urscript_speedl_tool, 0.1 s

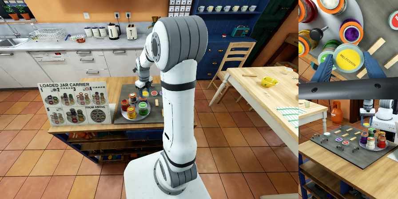R -31 519 541, 0 100 1, 68 -1 74, 57. Camera 686, 0 73 68, 100 0 0

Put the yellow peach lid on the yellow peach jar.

speedl(in_tool([0.055, -0.216, -0.038, 0.00, 0.00, 0.00]), a=5)
rq_move(138)
